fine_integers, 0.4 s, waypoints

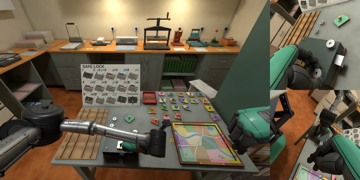R 296 -260 1082, 0 0 -100, -2 100 0, 0, tips 16 63 116, 25 50 126, 5 40 120, -10 41 64, -22 40 57. L 363 43 879, 1 0 -100, -57 -82 0, 17, tips 15 -30 124, 24 -62 125, 7 -62 125, -10 -40 61, -21 -40 55. Base. Head 6 34. Camera 111 10 1396, 80 9 -60, 11 -99 -1
29638,-26023,108204,-380,31387,-45,0,1600,6310,11629,2452,4984,12560,508,3951,12006,-954,4094,6360,-2162,3972,5743,36284,4265,87872,-29987,9346,-105,1741,1549,-2974,12414,2357,-6185,12501,671,-6244,12504,-971,-4000,6081,-2084,-4013,5484,0,0,0,1095,5909

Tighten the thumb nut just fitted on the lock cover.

29622,-26024,108206,-380,31389,-45,0,1498,4777,12316,2337,4823,12452,606,4829,12468,-957,4061,6296,-2145,3972,5750,36296,4253,87844,-29597,10515,-103,281,1624,-4050,12136,2252,-5545,12316,644,-5693,12312,-968,-4091,5691,-2105,-4096,5211,-6,-2,-1,1095,5909
